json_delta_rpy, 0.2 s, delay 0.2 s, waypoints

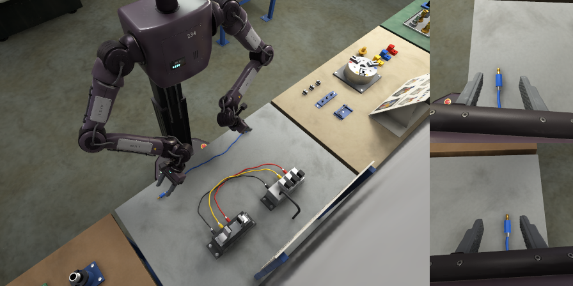R 340 -291 77, 10 -67 -74, -99 -16 0, 56. L 283 226 78, 0 65 -76, 100 -1 -1, 56. Base. Camera 839 -374 1209, -42 31 -85, 58 81 0

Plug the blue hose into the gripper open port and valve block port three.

{"right": {"position": {"x": -7.4, "y": -3.9, "z": -13.7}, "rotation": {"roll": -0.5, "pitch": 0.0, "yaw": -4.0}}, "left": {"position": {"x": -8.8, "y": 0.9, "z": -13.5}, "rotation": {"roll": 0.5, "pitch": -0.4, "yaw": 4.5}}, "base": {"forward": -0.6, "left": 0.0, "turn_left": 0.0}}
